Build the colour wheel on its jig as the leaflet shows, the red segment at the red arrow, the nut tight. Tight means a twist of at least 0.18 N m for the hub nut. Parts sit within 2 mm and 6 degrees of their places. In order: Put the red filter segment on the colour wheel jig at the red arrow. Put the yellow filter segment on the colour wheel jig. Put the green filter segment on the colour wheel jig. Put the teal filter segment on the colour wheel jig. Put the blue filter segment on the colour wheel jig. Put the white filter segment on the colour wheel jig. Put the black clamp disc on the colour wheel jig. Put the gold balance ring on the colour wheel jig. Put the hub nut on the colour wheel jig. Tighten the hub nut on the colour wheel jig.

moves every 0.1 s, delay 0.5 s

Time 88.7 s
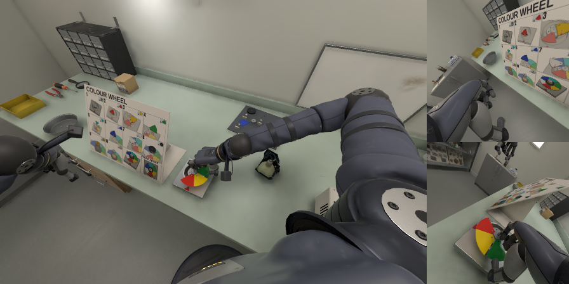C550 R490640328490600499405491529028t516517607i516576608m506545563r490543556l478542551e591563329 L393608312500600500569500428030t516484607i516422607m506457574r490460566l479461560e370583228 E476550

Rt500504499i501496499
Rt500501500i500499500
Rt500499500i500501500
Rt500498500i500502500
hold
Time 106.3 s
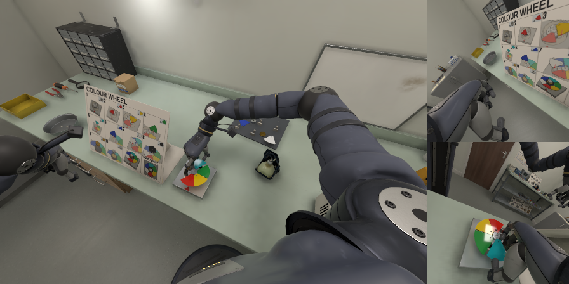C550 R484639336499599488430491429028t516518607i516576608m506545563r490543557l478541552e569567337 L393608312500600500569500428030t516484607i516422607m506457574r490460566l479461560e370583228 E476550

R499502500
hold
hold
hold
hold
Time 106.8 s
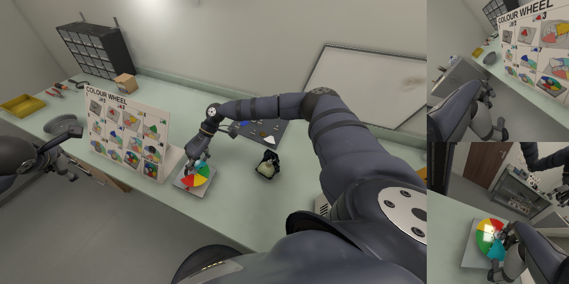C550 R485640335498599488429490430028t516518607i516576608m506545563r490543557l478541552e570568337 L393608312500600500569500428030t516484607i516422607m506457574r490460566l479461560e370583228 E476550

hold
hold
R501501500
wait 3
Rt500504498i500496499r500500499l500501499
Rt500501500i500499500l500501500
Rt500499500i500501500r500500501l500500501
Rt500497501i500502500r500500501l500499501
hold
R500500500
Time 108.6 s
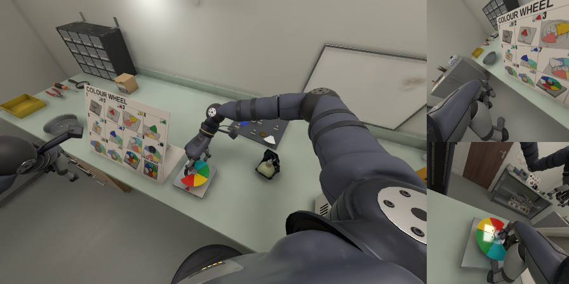C550 R485640335498599488429490430030t516515608i516578607m506545563r490543557l477541552e570568337 L393608312500600500569500428030t516484607i516422607m506457574r490460566l479461560e370583228 E476550

R501494501m500499506r500498504l501498503
R502496503503500498500t500500499i500499499m500498507r500500504
R503498506506500497500m500499507r500500504l501498503
R503500508508500497500m500500505r500500503l501500504
R504500509508500497500
R504500508508500497500t499500500m500501502r500500502l500501503
R503500507507500497500r500500502l500500502e498488502
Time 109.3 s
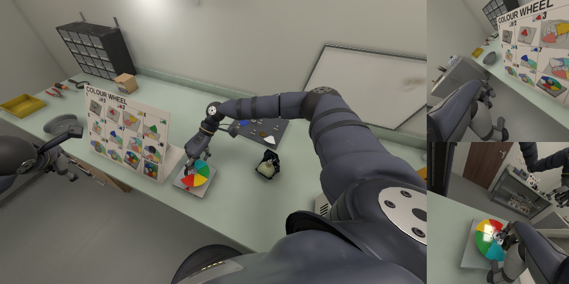C550 R485638336498599488429490430031t516515608i516579608m506544566r490542559l478540553e571567337 L393608312500600500569500428030t516484607i516422607m506457574r490460566l479461560e370583228 E476550

R501502505504500498500m500500501e496492502
R500505501r500499501e497499501
R500506500r500499501e499503500
R500504500e499503500
R500502500e499503500
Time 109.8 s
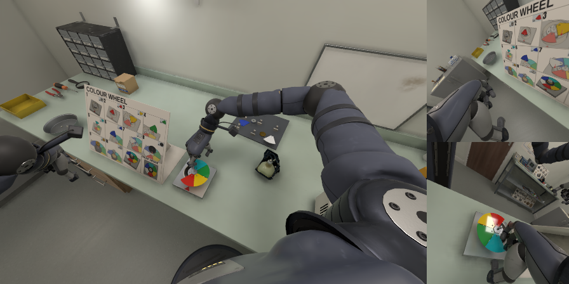C550 R487638340504600501429504430030t516515607i516578607m506543573r490541564l479539558e571563337 L393608312500600500569500428030t516484607i516422607m506457574r490460566l479461560e370583228 E476550

R500502500
hold
R500502500i499501501
hold
Ri499502502
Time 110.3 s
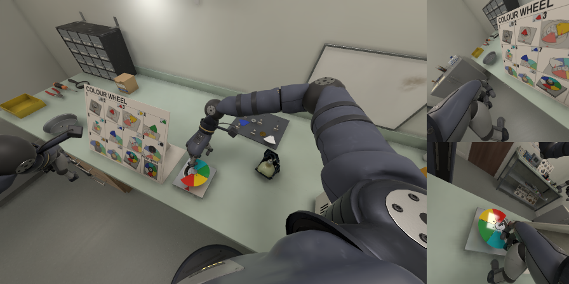C550 R487639341506600505429507430030t516515607i516578607m506543574r490541566l479539559e570561338 L393607312500600500569500428030t516484607i516422607m506457574r490460566l479461560e370583228 E476550

R500500500
R500498500
R500495500
R500493500i499502501
R500493500i500500499
R500496500
R500498500i500499499
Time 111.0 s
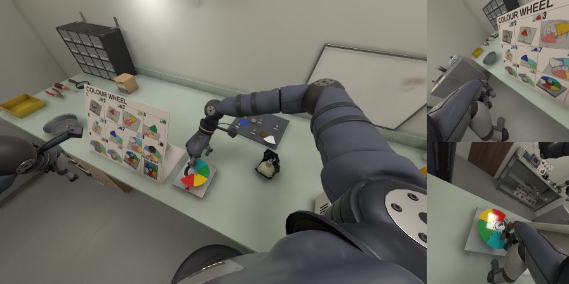C550 R487639341505600504429507430030t516515607i516578607m506543574r490540566l479539560e570562338 L393607312500600500569500428030t516484607i516422607m506457574r490460566l479461560e370583228 E476550

hold
hold
hold
hold
R500488500501501500500
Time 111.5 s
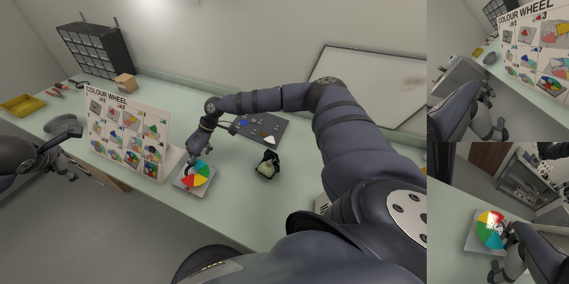C550 R487637342506600505429507430031t516515607i516579608m506543574r490540566l479539560e571561338 L393607312500600500569500428030t516484607i516422607m506457574r490460566l479461560e370583228 E476550

R501475502501504500500
R507463510500512501500e519481495
R516459519500521502500e530479491
R524465530500525502500e533483487
R529476537500525502500e531490486
R531486543500525502500e526494487
R532491545500525501500
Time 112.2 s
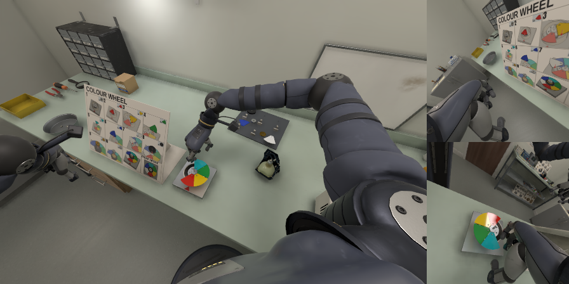C550 R488630342506600505426508433030t516515607i516579608m506543574r490540566l479539560e572558337 L393608312500600500569500428030t516484607i516422607m506457574r490460566l479461560e370583227 E476550

R532497546500525501500
R533500546501525501500
R535501546501525501500
R535501546501525501500e510500493
R534503545500526501500e506497495
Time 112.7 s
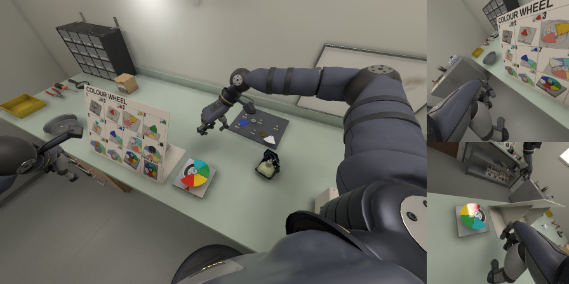C550 R502616361504600503404504473030t516515607i516579608m506543574r490540566l479539560e588551331 L392608312500600500569500428030t516484607i516422607m506457574r490460566l479461560e370583227 E476550

R533505544500526501500
R532510542501525501500
R530519540501525501500
R526529535500525501500
R521536528500524501500
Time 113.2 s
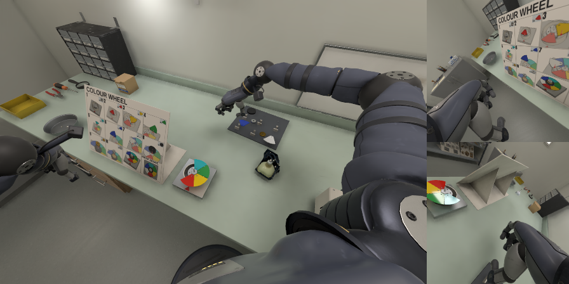C550 R520616385503600502402502519030t516515607i516579608m506543574r490540566l479539560e595552326 L392608312500600500569500428030t516484607i516422607m506457574r490460566l479461560e370583227 E476550

R514540519501521500500e489508508
R508539511501518500500
R503533505501513500500
R501527501500509500500
R500519500500505500500
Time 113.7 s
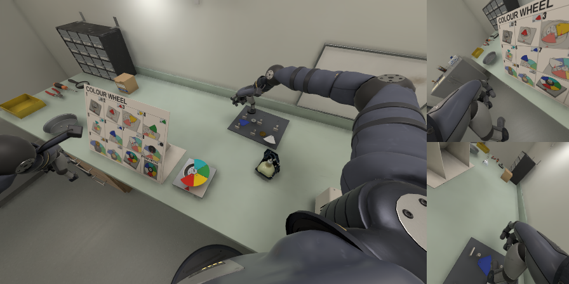C550 R536625406500600500422500562030t516515607i516579608m506543574r490540566l479539560e595554327 L392607312500600500569500428030t516484607i516422607m506457574r490460566l479461560e370583228 E476550

R500511500
R500505500
hold
hold
R500500499
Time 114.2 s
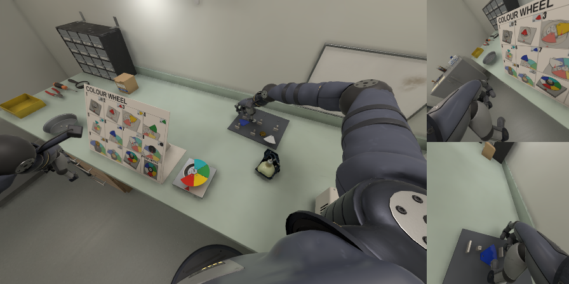C550 R539643410500600500440500580030t516515607i516579608m506543574r490540566l479539560e590558330 L393607312500600500569500428030t516484607i516422607m506457574r490460566l479461560e370583228 E476550

hold
R500500500
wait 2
R501506500503500502500
R502511500506500504500
R503513500
R502511501
R500508501
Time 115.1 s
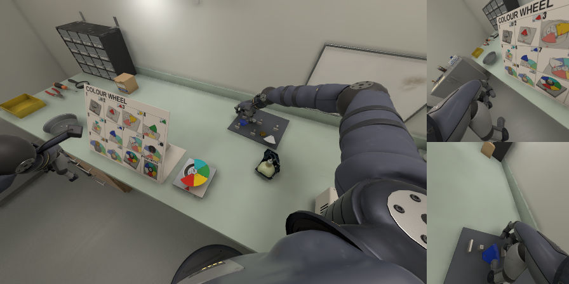C550 R539645411500600500441500581030t516515607i516579608m506543574r490540566l479539560e589560330 L393607312500600500569500428030t516484607i516422607m506457574r490460566l479461560e370583228 E476550

R500506500
R499503501
R499504501
R499505502497500498500
R499506501494500496500t501500500
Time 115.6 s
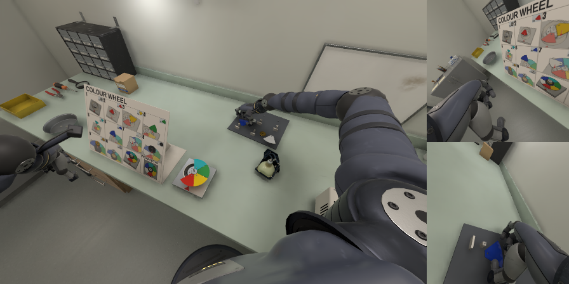C550 R540649411497600505441494580030t516515607i516579608m506543574r490540566l479539560e590564329 L392607312500600500569500428030t516484607i516422607m506457574r490460566l479461560e370583228 E476550

hold
hold
hold
hold
hold
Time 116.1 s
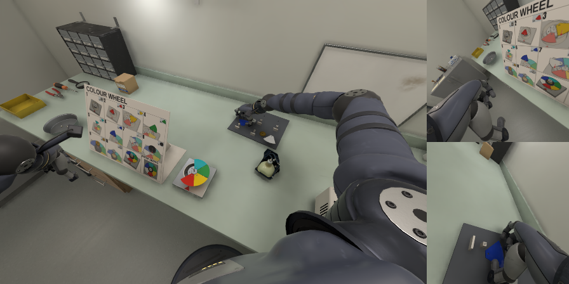C550 R540650412498600504441495581030t516516607i516579608m506543574r490540566l479539560e588565331 L393607312500600500569500428030t516484607i516422607m506457574r490460566l479461560e370583228 E476550

R500499499
R499495499t501499501e502492499
R499494500
Rt500499500
Rt499500500
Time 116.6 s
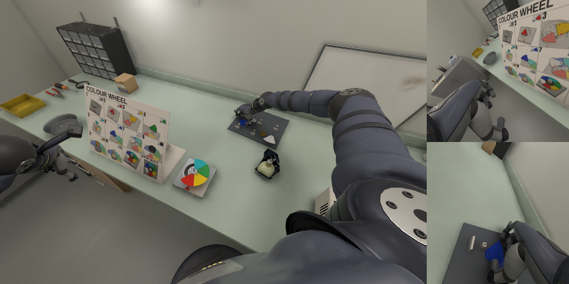C550 R539651412500600500441500581030t516516607i516579608m506543574r490540566l479539560e586565332 L393607312500600500569500428030t516484607i516422607m506457574r490460566l479461560e370583228 E476550

hold
hold
R503501498503500502500
R504502496505500504500
R504504496504500503500
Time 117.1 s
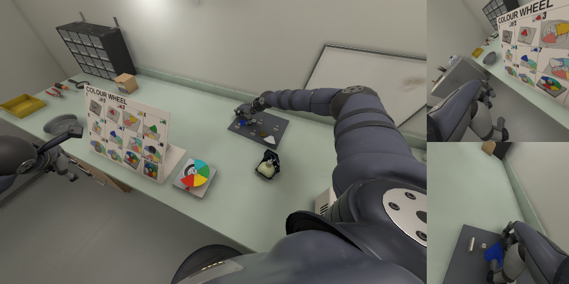C550 R539650411500600500441500581031t517515608i516579608m506543574r490540566l479539560e587563331 L393608312500600500569500428030t516484607i516422607m506457574r490460566l479461560e370583228 E476550

R501504499
R499503501
R498501502
R498502501497500498500
R499502501495500496500
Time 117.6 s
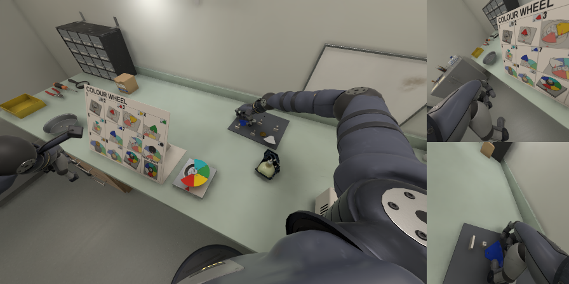C550 R540650411498600504441495581030t516515607i516579608m506543574r490540566l479539560e590563330 L393608312500600500569500428030t516484607i516422607m506457574r490460566l479461560e370583227 E476550

R500502501496500497500t501500500
hold
hold
hold
hold
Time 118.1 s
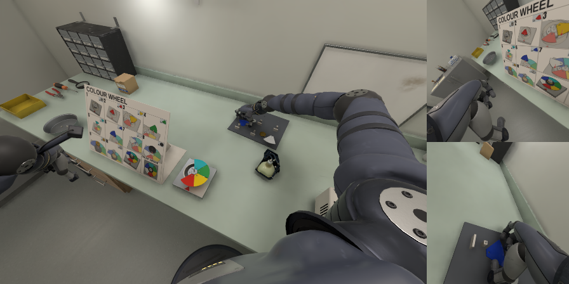C550 R540651411498600504441495580030t515516607i516579608m506543574r490540566l479539560e589565330 L393608312500600500569500428030t516484607i516422607m506457574r490460566l479461560e370583228 E476550

hold
R499500499
R498500499t500502499i500496500
Rt500504499i500495500
Rt501505499i501495500
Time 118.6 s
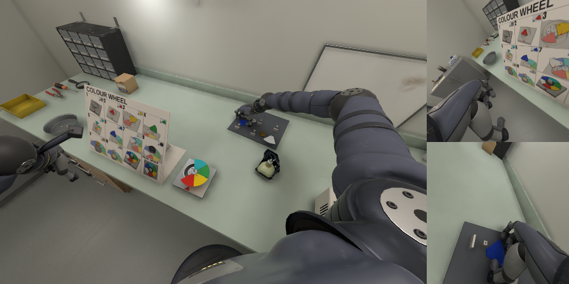C550 R540651411500600500441500581030t516516607i516579608m506543574r490540566l479539560e587564331 L393608312500600500569500428030t516484607i516422607m506457574r490460566l479461560e370583228 E476550

Rt500501500i500499500
Rt500503499i501496499m500500498r500500498l500500498
Rm500500497r500500497l501500497
Rt500504499m500500497
Rm500500497r500500497l501501497
hold
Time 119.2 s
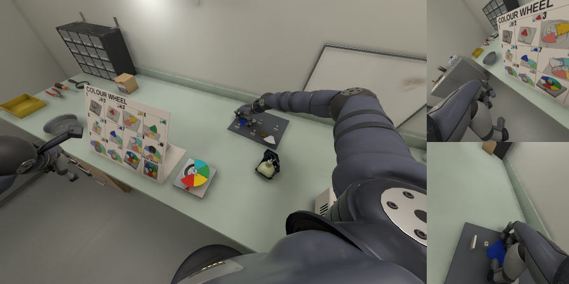C550 R540651411500600501441500581028t516517607i516577608m506543574r490540566l479539560e587564331 L393608312500600500569500428030t516484607i516422607m506457574r490460566l479461560e370583228 E476550

Rm500500497r500500497
Rm500500497r500501498l500501498
hold
hold
R500499500
R500498500
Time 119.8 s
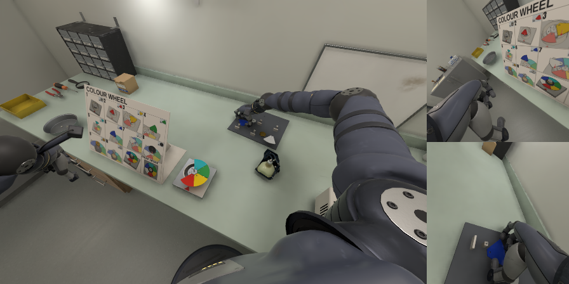C550 R540651411500600501441500581028t516517607i516577608m506544570r490540561l479540555e587564331 L393608312500600500569500428030t516484607i516422607m506457574r490460566l479461560e370583228 E476550

R500496500
R500495500
R500493500
R500491500
R500490500
R500490500
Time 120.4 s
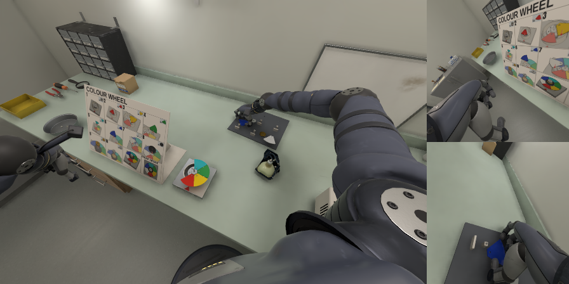C550 R540651411500600501441500581028t516517607i516577608m506544567r490541560l479541554e587564331 L393608312500600500569500428030t516484607i516422607m506457574r490460566l479461560e370583227 E476550

R500491500
R500492500
hold
hold
hold
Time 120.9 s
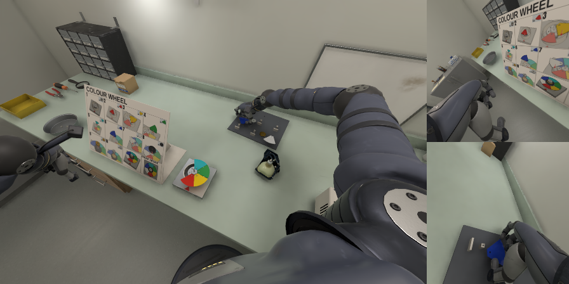C550 R540647411500600501441500581028t516517607i516577608m506544567r490541560l479541554e588562330 L393608312500600500569500428030t516484607i516422607m506457574r490460566l479461560e370583227 E476550

R501489500500499500500t500505499i500494498m500501498r500501499l500500499
R500477498500497500500r500501498e506487498
R495463494500493500500m500500497l500501498
R489456489499489500500m500501497r499501498
R482456482500487500500
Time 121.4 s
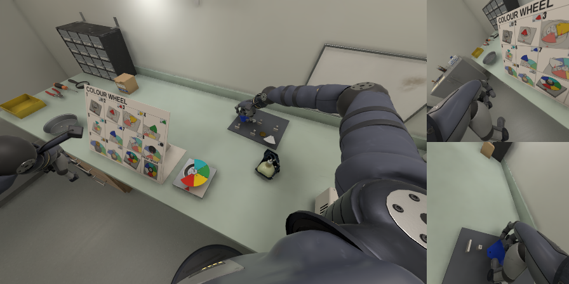C550 R540644411500600501441500581028t516517607i516577608m506544567r490541560l479541554e589560330 L393608312500600500569500428030t516484607i516422607m506457574r490460566l479461560e370583228 E476550

R476462474500487500500
R472470467500487500500
R469477463499487500500e506488495
R466486461499487500500e502490498
R463492461499487500500e499493500
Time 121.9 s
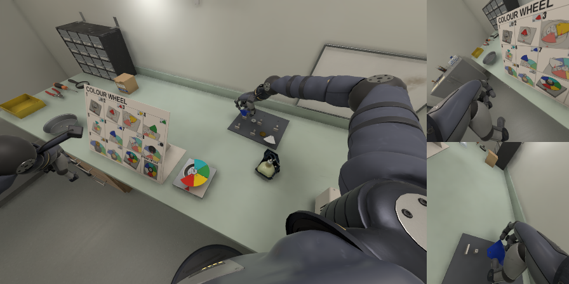C550 R538630409500600500433500575028t516517607i516577608m506544564r490542558l478541552e593554328 L393608312500600500569500428030t516484607i516422607m506457574r490460566l479461560e370583228 E476550

R463498461499487500500e495495503
R465501461500487501500
R465502460500487501500
R466502460500488500500
R466502460499488500500
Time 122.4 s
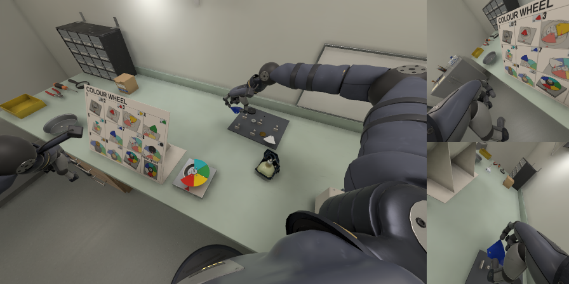C550 R522616392500600501417500556029t516517607i516577608m506545563r490543557l478542552e598548325 L393608312500600500569500428030t516484607i516422607m506457574r490460566l479461560e370583228 E476550

R466502461499487500500e483496510
R466503461500487500500e480494511
R466504461500487501500e479496511
R466507460500487501500
R466510461500488500500
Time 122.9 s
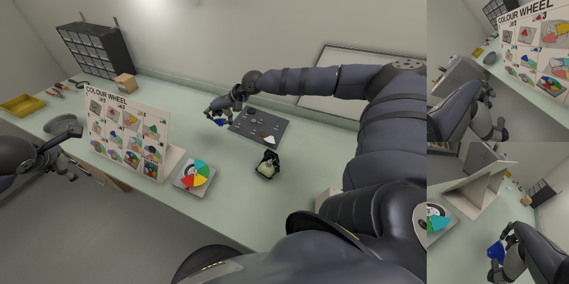C550 R505615372500600501407499537029t516517607i516577608m506545563r490543557l478542552e594546327 L393607312500600500569500428030t516484607i516422607m506457574r490460566l479461560e370583228 E476550

R467517465500488500500
R472525470500488500500
R482530480500490501500e475512509
R492531491500492501500e485515505
R498527497e490513503
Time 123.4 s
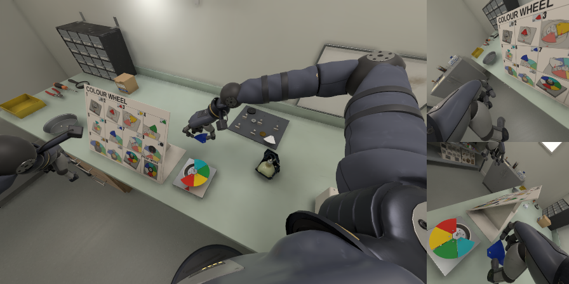C550 R485618349500600501401499512029t516517607i516577608m506545563r490543557l478542552e583544333 L393607312500600500569500428030t516484607i516422607m506457574r490460566l479461560e370583228 E476550

R501523499e495514502
R500514500e498508501
R501510499
hold
hold
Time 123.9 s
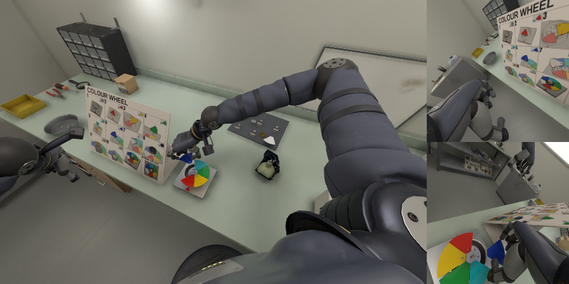C550 R473631336499600501400499492029t516517607i516577608m506545563r490543557l478542552e570551338 L393608312500600500569500428030t516484607i516422607m506457574r490460566l479461560e370584227 E476550

R501500501
hold
hold
hold
R502501498501499500500
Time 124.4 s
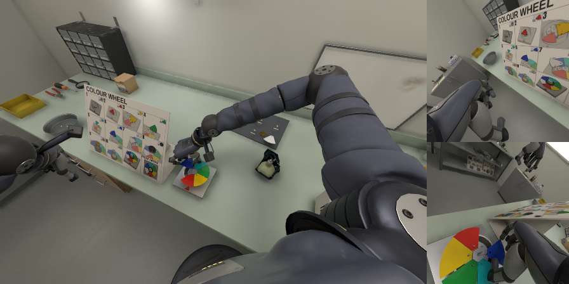C550 R473638336499600501400499492029t516517607i516577608m506545563r490543557l478542552e568554339 L393607312500600500569500428030t516484607i516422607m506457574r490460566l479461560e370583228 E476550

R504503496501498501500
hold
R501502499
hold
R500502500
R500502500
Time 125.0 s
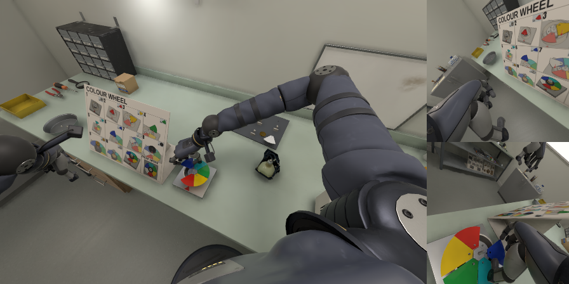C550 R473639336499600502400499491029t516517607i516577608m506545563r490543557l478542552e568554339 L393608312500600500569500428030t516484607i516422607m506457574r490460566l479461560e370583228 E476550

R500502500
Rt500504499i500497500r500500499l500500499
Ri500498500
Ri500498500
Rt501503500i501497500
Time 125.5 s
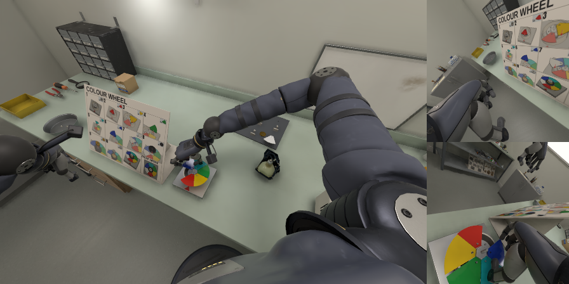C550 R474640335498600502401498490026t516519607i516575607m506545563r490543557l478542552e569555339 L393608312500600500569500428030t516484607i516422607m506457574r490460566l479461560e370583228 E476550

hold
Rt501503500i501497500
Rt500503500i500497500
Ri500497500
Rt500503500i500497500
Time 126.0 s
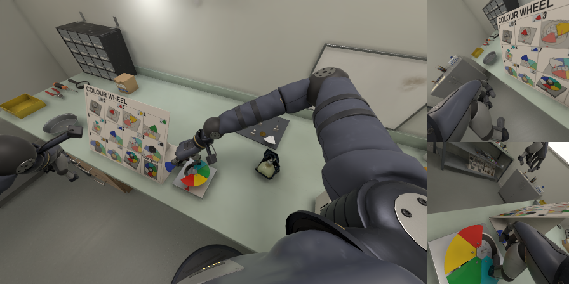C550 R474640335498600502401498490018t516525605i517570606m506545563r490543556l478542551e569555339 L393608312500600500569500428030t516484607i516422607m506457574r490460566l479461560e370583228 E476550

Rt500502501i500497502m500498511r500498510l501497509
Rt500502501i500497502
Rt500503500i500496501
Ri500495500
Rt501503500i501494500
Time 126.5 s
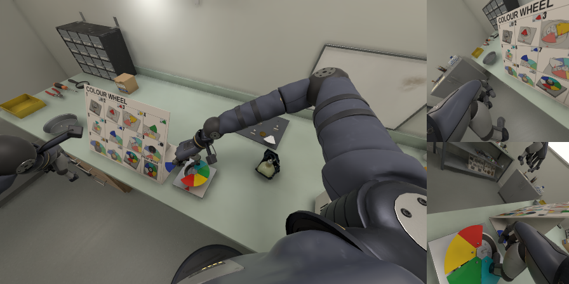C550 R474640335498600502401498490011t517529606i518565606m506545563r490543556l478542551e569555339 L393608312500600500569500428030t516484607i516422607m506457574r490460566l479461560e370583228 E476550

Rt501503500i501495500
Ri501495499
Rt500503500i501495499
Ri500495500
Rt500503500
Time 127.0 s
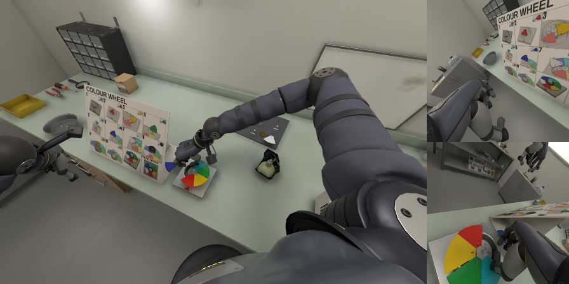C550 R474640335498600502401498490004t517533606i518560608m506543574r490541566l479539560e569555339 L393608312500600500569500428030t516484607i516422607m506457574r490460566l479461560e370583228 E476550

R500499499500499500500t500503500i500498500
R500497499500498500500t500504500
R499497499499498500500t500504500
R499501499t500505500
R500503500500499500500t500501499i500498499
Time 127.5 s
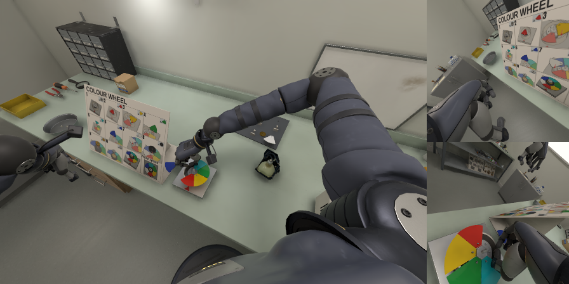C550 R474640335498600502401498490000t518536606i519552608m506543574r490541566l479539560e569555339 L393607312500600500569500428030t516484607i516422607m506457574r490460566l479461560e370583228 E476550

Rt500503497i501495497m500500498r500500498l500501498
Rt500504497i501494497m500500497r500500497l501500497
Rt501505497i501495497m500500497l501501497
Rm500500497r500500497l501501497
Rm500500497r500500497l501501497
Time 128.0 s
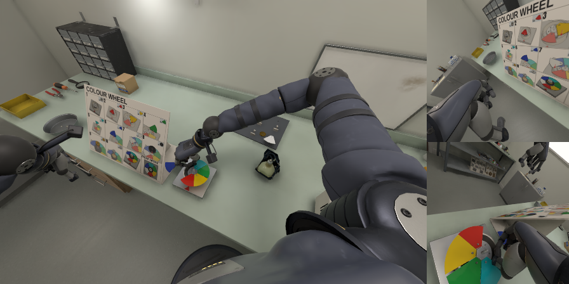C550 R474640335498600501401498487000t518540607i519552608m506543574r490541566l479539560e569555339 L393607312500600500569500428030t516484607i516422607m506457574r490460566l479461560e370583228 E476550

Rm500500497l500500498
Rm500500497r500500497l500500498
Rm500500497l500500498
R500499499500499500500m500500497r500501497l500501498
R499498499499496500500m500500497r500501497l500501498
R499498499499495500500
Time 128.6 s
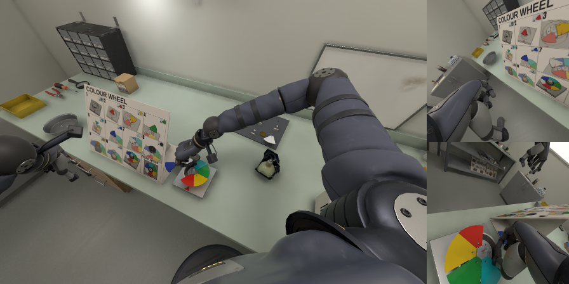C550 R474640335498600501401498487000t517540606i519550607m507543569r490541562l479540555e569556339 L393608312500600500569500428030t516484607i516422607m506457574r490460566l479461560e370583228 E476550

R499501499m500501498r500501498l500501499
R500503499r500501499l500501499
Rm500501499
Rr500501499
hold
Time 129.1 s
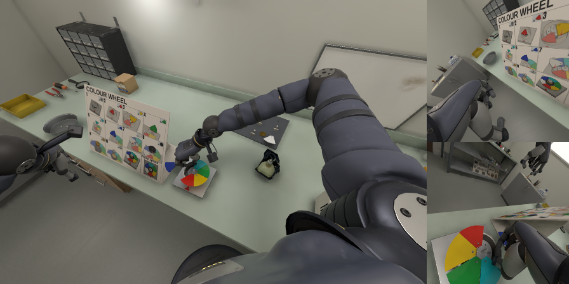C550 R474640335498600501401498485000t518540606i519550607m507544565r490541558l478541552e569556339 L393607312500600500569500428030t516484607i516422607m506457574r490460566l479461560e370583228 E476550

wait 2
R501491502t500503498i500498498r500500501
R502484505t499494502i499509500m500501503r500499502l501499503
R500486513500501500500t498483502i497519500m500499509r500498506l501498507e501493500
R497494520500502499500t498478502i497522500m500499507r500497507l501498505
R494499524i498520500r500498507l500499503
R491501523499501500500t500489500m499500505l500500502
